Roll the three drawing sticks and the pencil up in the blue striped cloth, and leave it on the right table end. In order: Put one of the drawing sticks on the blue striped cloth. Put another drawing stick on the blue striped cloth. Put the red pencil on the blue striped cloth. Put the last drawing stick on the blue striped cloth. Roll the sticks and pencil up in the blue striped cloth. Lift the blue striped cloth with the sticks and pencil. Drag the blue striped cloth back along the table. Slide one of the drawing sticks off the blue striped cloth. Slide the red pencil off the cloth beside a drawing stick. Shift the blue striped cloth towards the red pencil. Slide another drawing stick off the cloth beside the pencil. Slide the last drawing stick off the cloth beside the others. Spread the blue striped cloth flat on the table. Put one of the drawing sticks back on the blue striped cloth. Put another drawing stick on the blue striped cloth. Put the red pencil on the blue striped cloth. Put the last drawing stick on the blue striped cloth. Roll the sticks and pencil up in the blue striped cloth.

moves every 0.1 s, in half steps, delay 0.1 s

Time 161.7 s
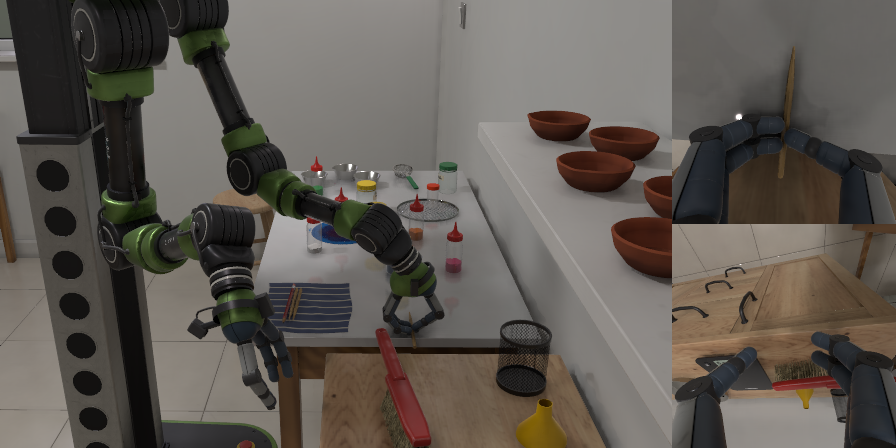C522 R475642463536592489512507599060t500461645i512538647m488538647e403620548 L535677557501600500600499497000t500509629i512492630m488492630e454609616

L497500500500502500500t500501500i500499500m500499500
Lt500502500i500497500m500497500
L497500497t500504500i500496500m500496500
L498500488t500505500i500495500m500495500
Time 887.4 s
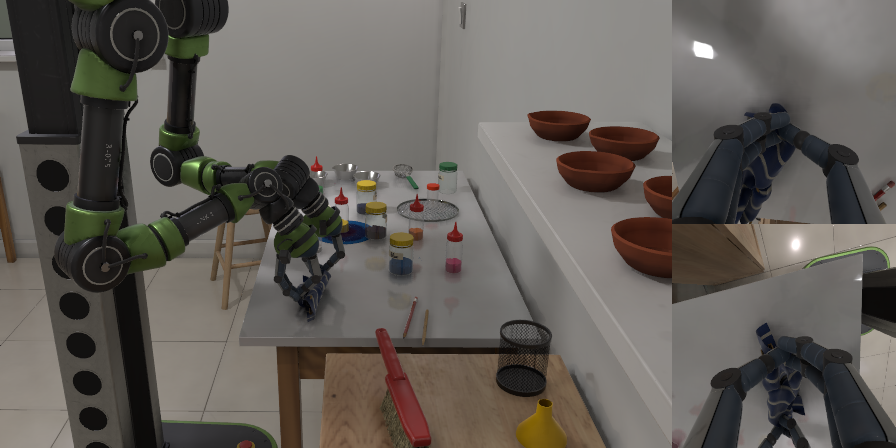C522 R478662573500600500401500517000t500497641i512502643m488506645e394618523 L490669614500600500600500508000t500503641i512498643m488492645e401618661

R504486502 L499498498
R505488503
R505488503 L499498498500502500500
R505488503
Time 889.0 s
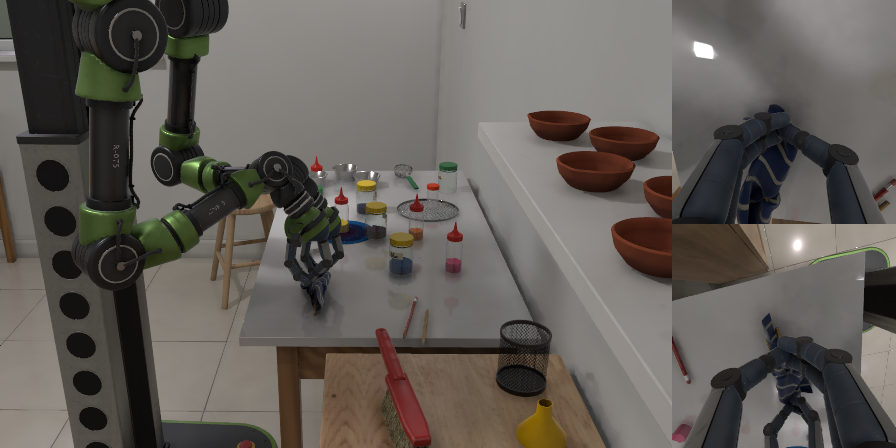C522 R483655575500600499401500516000t500497641i512502643m488506645e399620527 L489668613500600500600500507000t500503641i512498643m488492645e402618661

R508492501
R508492501
R511492501 L497498500
R511492501
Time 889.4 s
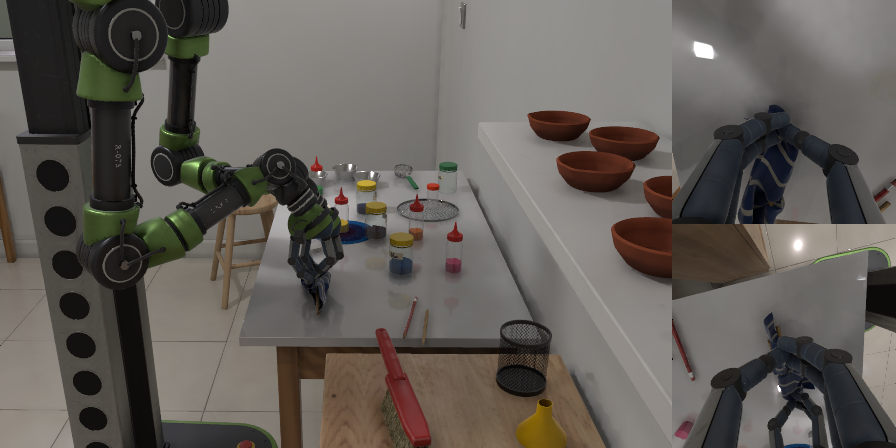C522 R485653575500600499401500516000t500497641i512502643m488506645e400620529 L489669613500600500600500507000t500503641i512498643m488492645e402618661

R511494501
R513496503500498500500 L499500498
R513498503 L497500497
R514498501
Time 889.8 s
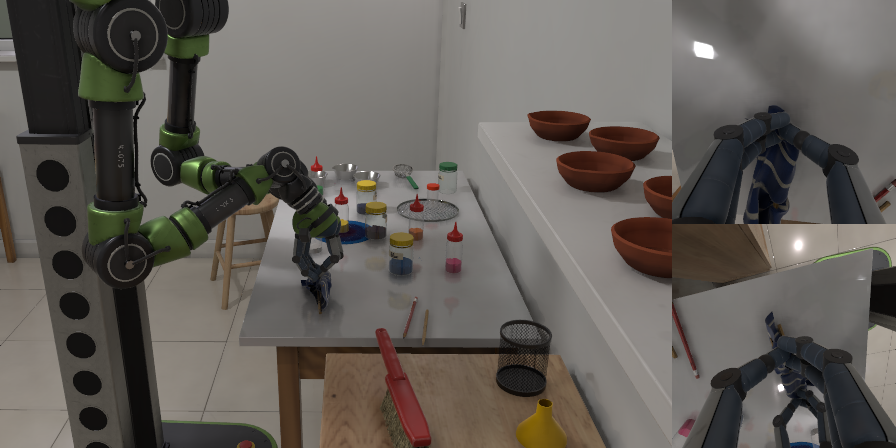C522 R487653575500600499401500515000t500497641i512502643m488506645e402621530 L489669613500600500600500507000t500503641i512498643m488492645e401618662

R514498501
R513498503
R513498503 L497500500
R513498503500498500500
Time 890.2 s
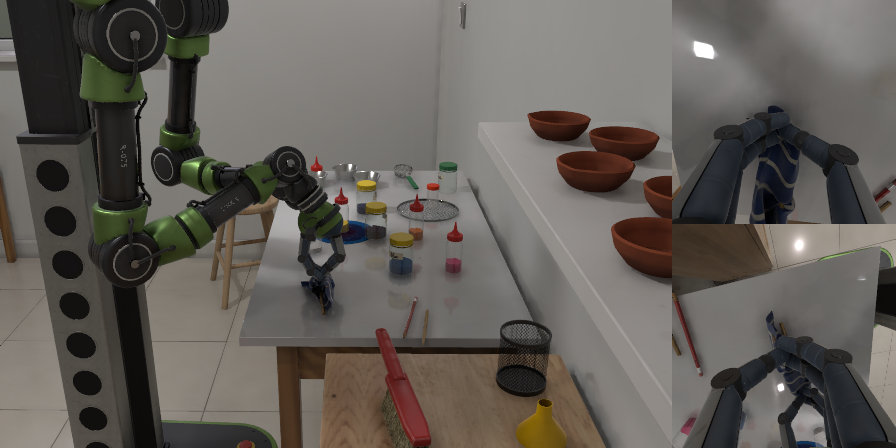C522 R490652576500600499401500515000t500497641i512502643m488506645e404621532 L489669612500600500600500507000t500503641i512498643m488492645e402618662

R514498501 L496500498
R511498501
R511500501
R511500501
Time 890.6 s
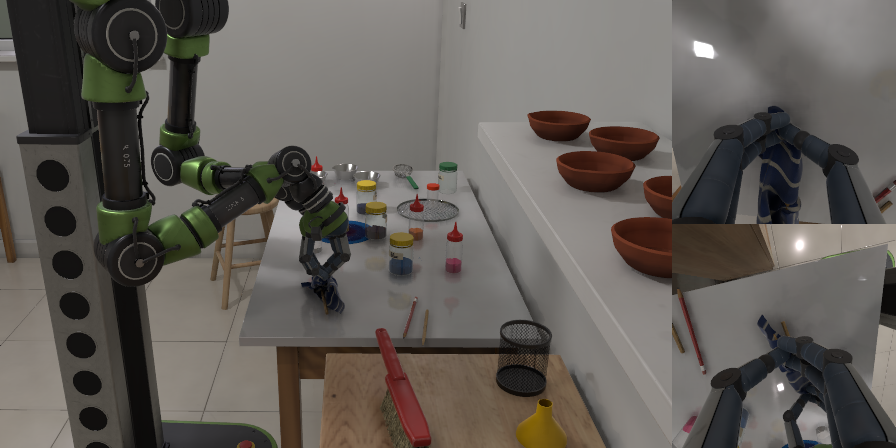C522 R493652576500600499401500514000t500497641i512502643m488506645e406621533 L489669612500600500600500507000t500503641i512498643m488492645e402618662

R513498503500498500500 L497498500
R514498501
R514498501
R511498501
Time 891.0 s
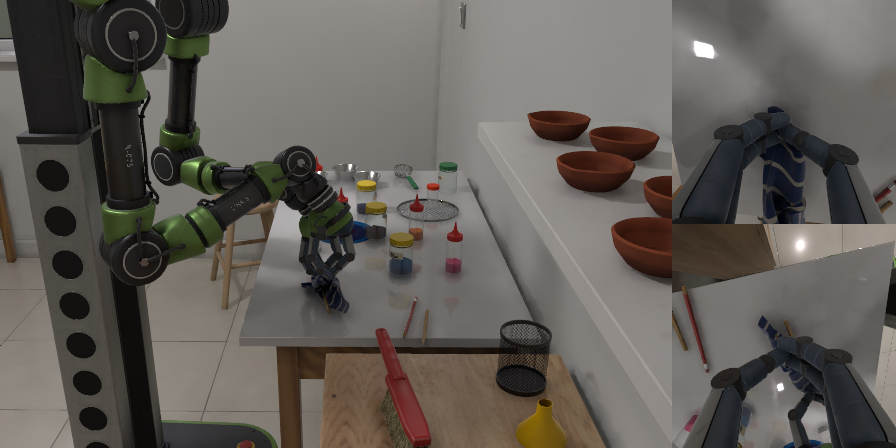C522 R495652576500600499401500513000t500497641i512502643m488506645e408621535 L488669612500600500600500507000t500503641i512498643m488492645e402618662

R507498502
R504498502
hold
hold
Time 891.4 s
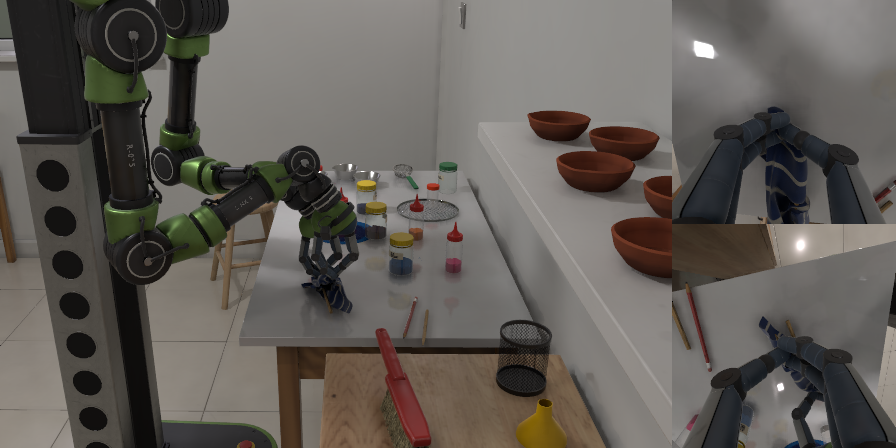C522 R497652577500600499401500513000t500497641i512502643m488506645e409621536 L488669612500600500600500507000t500503641i512498643m488492645e402618662

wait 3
R500500500
R504500502
R507500502 L500500500
R510500502 L503500500
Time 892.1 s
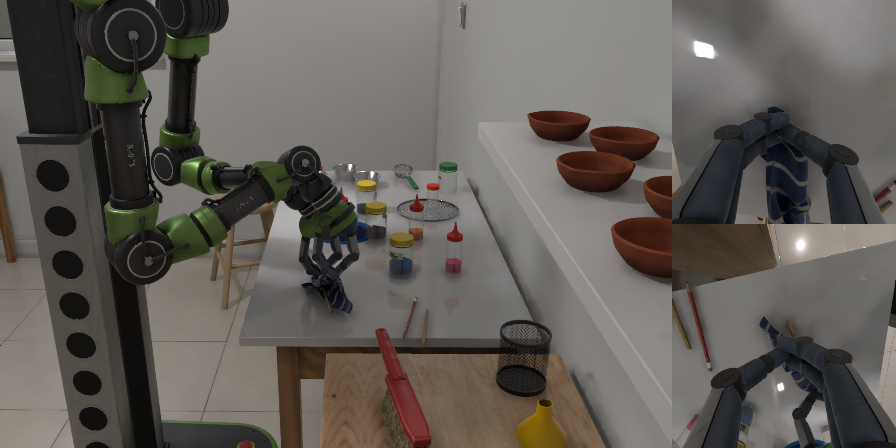C522 R497652577500600499401500513000t500497641i512502643m488506645e409621536 L488669612500600500600500507000t500503641i512498643m488492645e402618662

R513500503 L504498502
R513500503 L504498502
R513500503 L504498502
R513500503 L504500502
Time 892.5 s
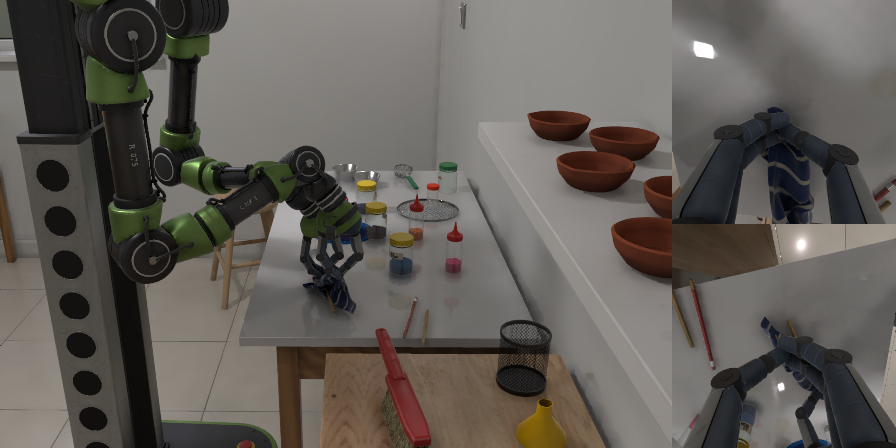C522 R499653577500600499401500513000t500497641i512502643m488506645e411621537 L489669612500600500600500507000t500503641i512498643m488492645e402619661

R513500503502500499500 L504500502
R513500503
R511500501 L504498502
R513500503 L504498502
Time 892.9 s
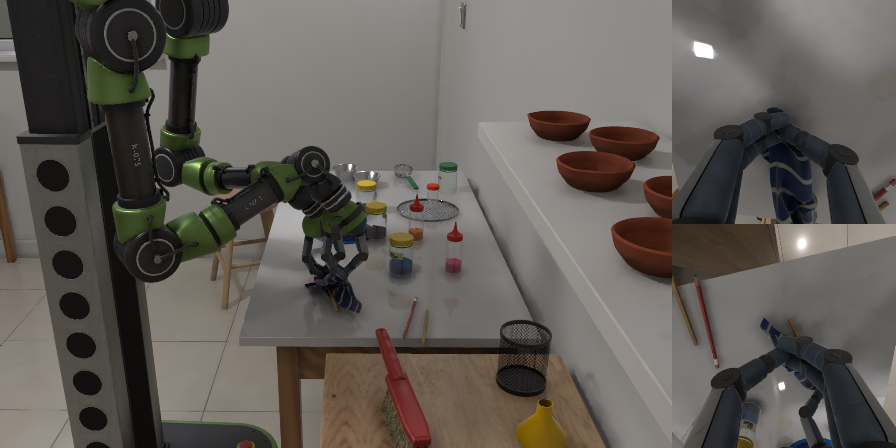C522 R502653578500600499401500513000t500497641i512502643m488506645e413621538 L490669613500600500600500507000t500503641i512498643m488492645e402619661

R513500503 L504498502
R513500503 L504498502
R513500503 L504498502
R511500504 L504498502
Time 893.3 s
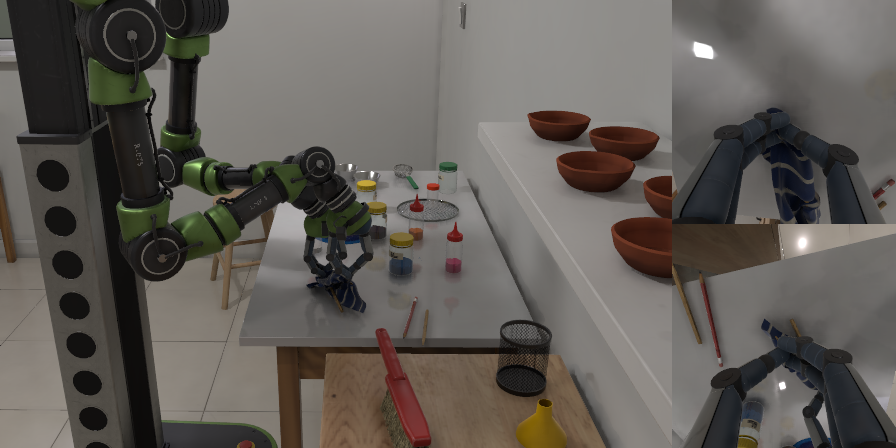C522 R504653578500600500401500513000t500497641i512502643m488506645e415621539 L491669613500600500600500507000t500503641i512498643m488492645e403619660

R511500504 L503498500
R511498504 L503500500
R513500503 L504500502
R513500503 L504500502
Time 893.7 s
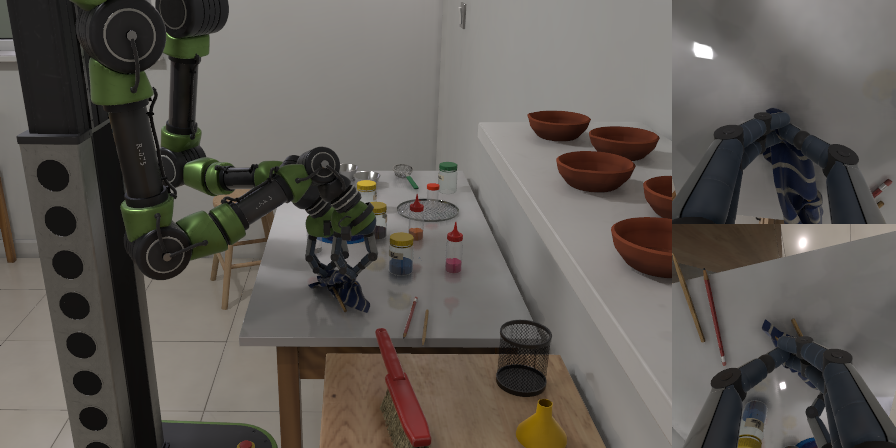C522 R507653579500600499401500513000t500497641i512502643m488506645e417621540 L492669613500600500600500507000t500503641i512498643m488492645e403619660

R511502504 L504498502
R511502504 L504498502
R511502504 L504498502
R511502504 L504498502
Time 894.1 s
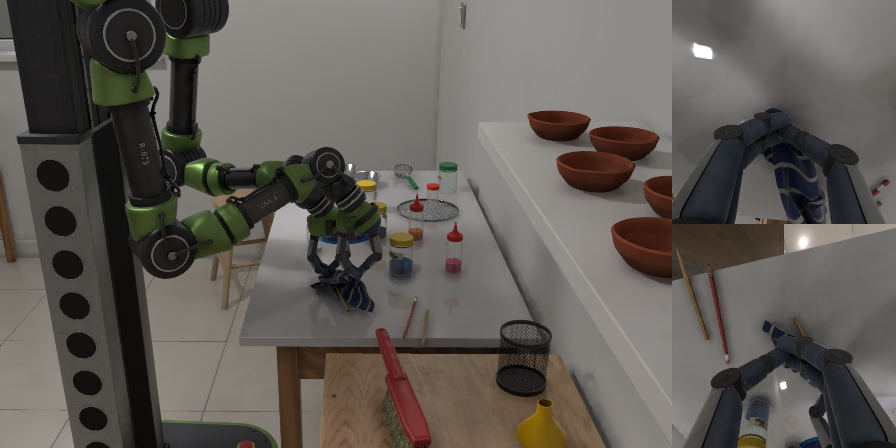C522 R509654580500600499401500513000t500497641i512502643m488506645e419621542 L493669614500600500600500507000t500503641i512498643m488492645e403619659

R509502505 L503498500
R509504505 L503498500
R509504505 L503500500
R509506505 L504500502
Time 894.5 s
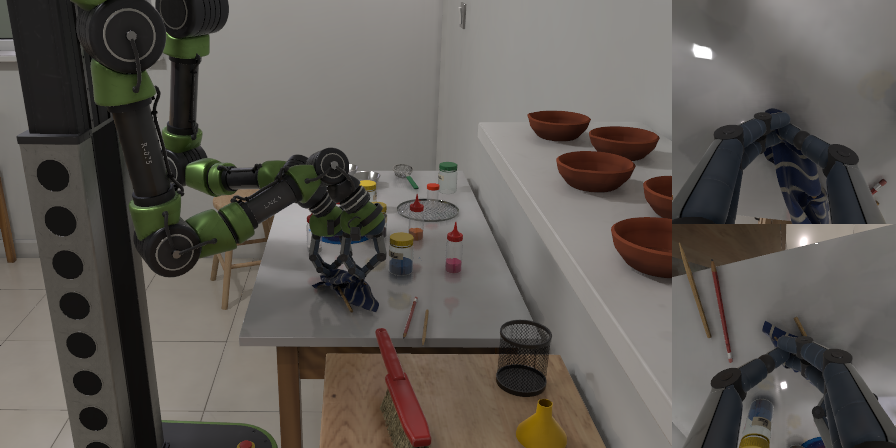C522 R511654580500600500401500513000t500497641i512502643m488506645e421621542 L494668614500600500600500507000t500503641i512498643m488492645e404619658

R508506506 L504500502
R509504508 L504498502
R509504508 L504498502
R509504508
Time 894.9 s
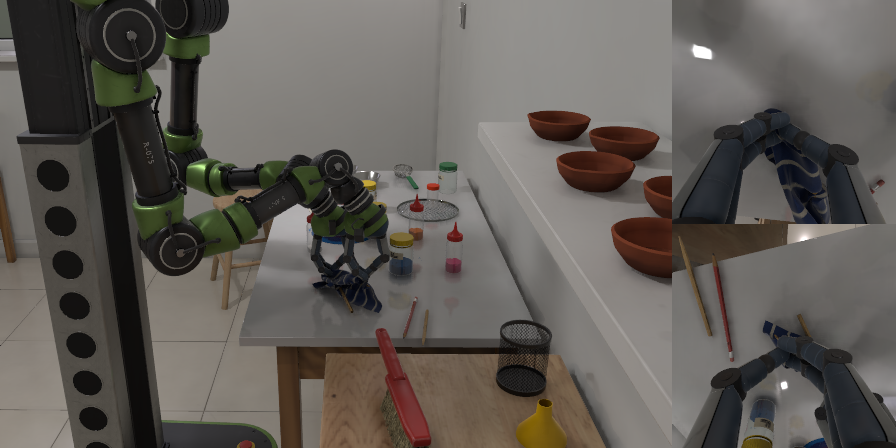C522 R513656582500600499401500513000t500497641i512502643m488506645e422621543 L495669614500600500600500507000t500503641i512498643m488492645e404619658

R508506506 L504500502
R508506506
R508506504 L504498502
R509506505 L504498502
